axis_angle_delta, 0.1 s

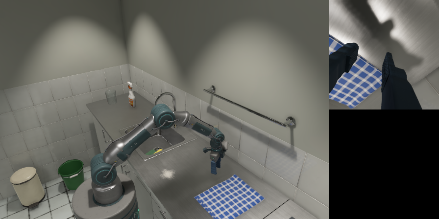R 602 377 989, 7 8 -99, 34 94 10, 50. Camera 597 -797 1993, -23 86 -45, 97 23 -6

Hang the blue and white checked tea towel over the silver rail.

position: 5.1 -3.0 -0.2; rotation: 0.05 0.05 -1.00 8.0
